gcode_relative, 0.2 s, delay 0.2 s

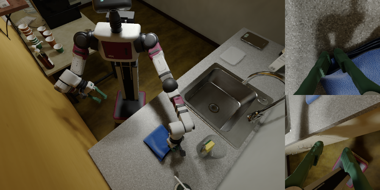R 401 -68 1076, 14 65 -75, 22 -76 -61, 38. L 626 386 939, 24 17 -96, 57 -82 0, 9. Camera 786 197 1791, -51 -3 -86, -7 100 1

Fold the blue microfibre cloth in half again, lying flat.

T2 G91 G1 X-1.6 Y1.7 Z-0.2 A0.0 B0.0 C0.0 S32.1
